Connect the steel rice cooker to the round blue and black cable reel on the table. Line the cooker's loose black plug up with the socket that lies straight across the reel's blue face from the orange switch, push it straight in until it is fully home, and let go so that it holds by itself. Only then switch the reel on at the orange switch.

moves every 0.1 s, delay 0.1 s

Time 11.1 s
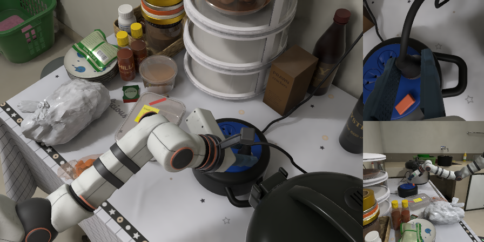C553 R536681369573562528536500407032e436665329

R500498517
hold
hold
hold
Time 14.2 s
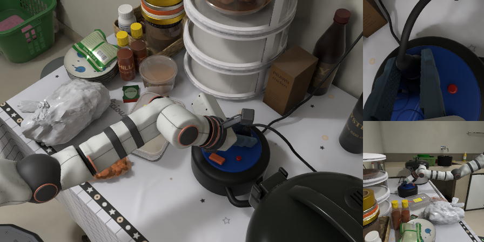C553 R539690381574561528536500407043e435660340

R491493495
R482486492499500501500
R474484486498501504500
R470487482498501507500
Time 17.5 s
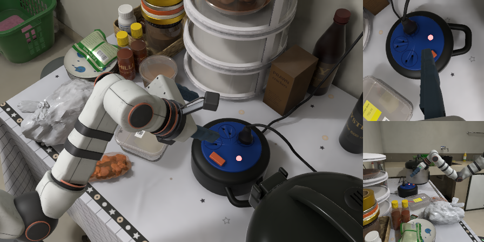C553 R515665367565571525536500407096e434668326

done
